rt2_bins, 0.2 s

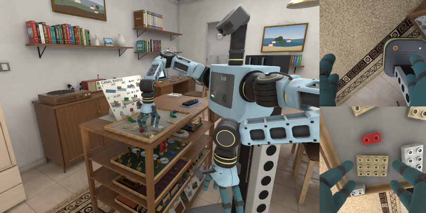R 422 -165 53, 0 0 -100, -83 -56 0, 59, tips 19 -37 131, 19 38 131, -19 37 131, -19 -37 131. L 283 342 -1, 0 0 -100, 0 -100 0, 112, tips 19 66 131, 19 -66 131, -19 -66 131, -19 66 131. Base. Camera 544 734 421, -19 -94 -27, -98 20 -2

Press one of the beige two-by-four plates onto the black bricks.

0 128 128 128 128 128 128 35 128 113 128 128 144 128 128 144 128 128 112 128 128 128 128 128 128 128 0 128 128 128 128 128 128 128 128 128 128 128 128 128 128 128
